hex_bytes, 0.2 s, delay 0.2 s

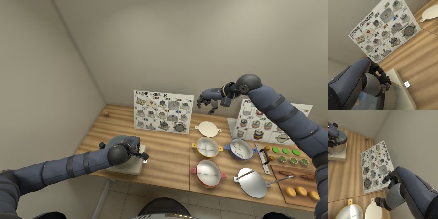R 200 453 402, 0 100 0, -71 0 70, 27, tips 14 18 124, 15 75 126, 6 44 74, -10 40 66, -22 39 60. L -149 654 280, 0 100 1, -14 1 -99, 10, tips 15 -30 124, 16 -65 125, 7 -45 70, -10 -42 62, -22 -40 56. Base. Head 0 49. Camera 830, 0 75 66, 100 0 0

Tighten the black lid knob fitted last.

800800800800800800B7B800800800800800800800800800800800800800800800800800800800800800FFF7EE7E380E80F80E7FF800800800800800800800800800800800800800800
